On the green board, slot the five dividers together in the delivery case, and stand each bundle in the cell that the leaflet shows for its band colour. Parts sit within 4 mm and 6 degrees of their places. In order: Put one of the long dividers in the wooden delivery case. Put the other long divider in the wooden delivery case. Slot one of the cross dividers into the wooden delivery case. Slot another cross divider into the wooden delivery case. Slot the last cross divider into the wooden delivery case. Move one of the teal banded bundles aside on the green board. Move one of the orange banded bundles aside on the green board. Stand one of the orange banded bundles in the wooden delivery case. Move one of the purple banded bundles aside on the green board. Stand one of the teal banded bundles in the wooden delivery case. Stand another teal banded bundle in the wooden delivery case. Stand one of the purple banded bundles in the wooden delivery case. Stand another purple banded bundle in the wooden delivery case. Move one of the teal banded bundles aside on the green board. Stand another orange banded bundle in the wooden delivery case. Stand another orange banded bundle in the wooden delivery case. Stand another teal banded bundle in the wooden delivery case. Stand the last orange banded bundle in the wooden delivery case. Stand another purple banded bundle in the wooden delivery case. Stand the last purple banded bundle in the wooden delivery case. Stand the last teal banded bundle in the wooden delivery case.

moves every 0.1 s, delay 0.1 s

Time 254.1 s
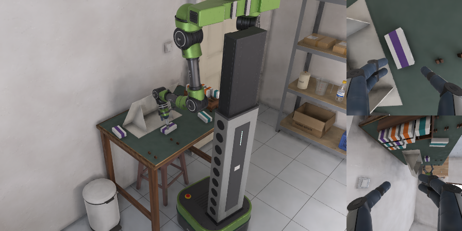C533 R604750826415547474539522411057t500462646i512537647m488537647e621732747 L483813705505596527543522412068t500543645i512458647m488458647e534734649

L464512473501460491500
L461511474503460492500
L459510474504460492500
L455509474506460493500
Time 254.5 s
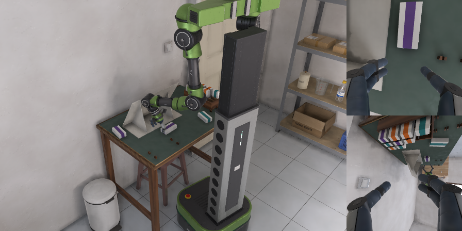C533 R604750827415547474539522411057t500462646i512537647m488537647e621732747 L471817697502595530579517441068t500543645i512458647m488458647e530735656

L452507475507459494500
L446505477509459496500
L442501481511459497500
L436496486512460499500
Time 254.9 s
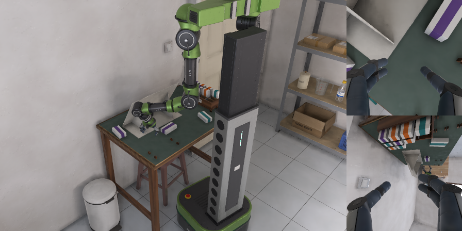C533 R604750826415547474539522411057t500462646i512537647m488537647e621732747 L455819689493592537598514484068t500543645i512458647m488458647e521736661

L431491492514461501500
L428485502515464503500
L428481511516467504500
L432483522516470502500
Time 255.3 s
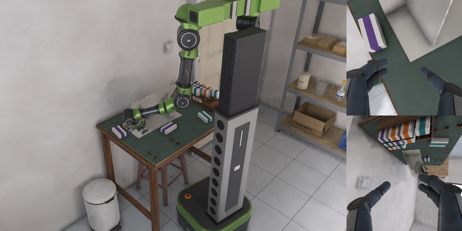C533 R604750826415547474539522411057t500462646i512537647m488537647e621732747 L435817687477587544596514524068t500543645i512458647m488458647e512736661

L440489528515474499500
L457501525512481495500
L475510517508487493500
L490511509505493494500
